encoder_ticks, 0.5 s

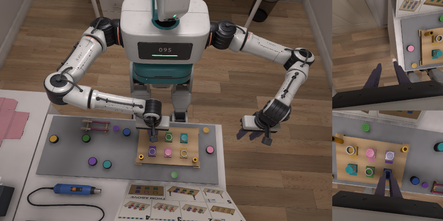R joints 100 21 -104 109 95 -78 90, 384 -45 69, 0 0 -100, -7 -100 0, 13. L joints 86 70 -77 110 92 -99 36, 415 350 131, 0 0 -100, -6 -100 0, 45. Torso joints 301. Base. Camera 706 -35 989, -43 5 -90, 2 100 5
3182,2292,869,3285,3134,1164,3068,13,3023,2841,1177,3296,3093,918,2462,45,301,0,0,2048

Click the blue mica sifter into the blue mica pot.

3171,2294,861,3284,3121,1172,3067,13,3023,2840,1177,3295,3093,918,2462,44,301,0,0,2048
